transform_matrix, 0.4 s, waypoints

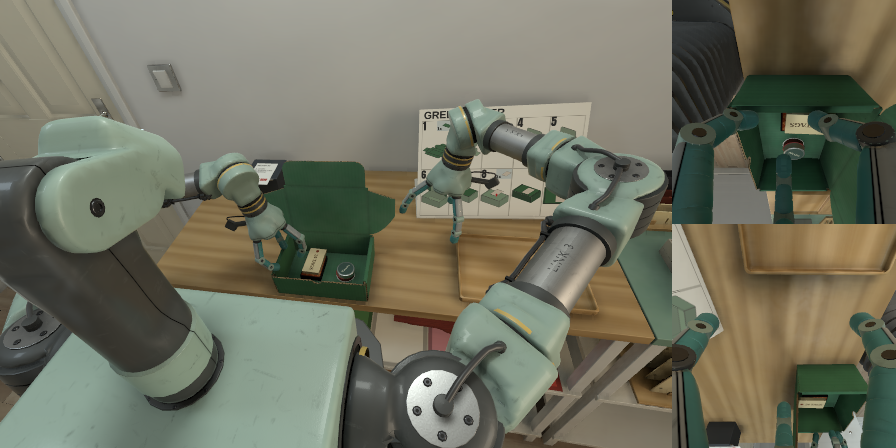R 567 -242 931, -1 17 -99, -87 49 9, 141, tips 0 -78 147, 68 39 147, -68 39 147. L 439 109 894, 0 -24 -97, 86 49 -12, 57, tips 0 36 145, 31 -19 146, -32 -19 146. Base. Camera -69 -185 1506, 70 21 -69, 19 -98 -11
right matrix: -0.501 -0.865 -0.006 0.567 -0.853 0.493 0.172 -0.242 -0.146 0.091 -0.985 0.931; gripper: 0.141; thumb: 0.000 -0.078 0.147; index: 0.068 0.039 0.147; middle: -0.068 0.039 0.147
left matrix: -0.507 0.862 0.004 0.439 0.836 0.492 -0.244 0.109 -0.212 -0.120 -0.970 0.894; gripper: 0.057; thumb: 0.000 0.036 0.145; index: 0.031 -0.019 0.146; middle: -0.032 -0.019 0.146
base: 0.000 0.000 0.000

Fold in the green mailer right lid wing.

right matrix: -0.496 -0.868 0.002 0.580 -0.855 0.489 0.173 -0.228 -0.152 0.084 -0.985 0.928
left matrix: -0.507 0.862 0.000 0.436 0.836 0.492 -0.241 0.109 -0.208 -0.122 -0.970 0.883; gripper: 0.062; thumb: 0.000 0.040 0.147; index: 0.034 -0.019 0.147; middle: -0.033 -0.019 0.147
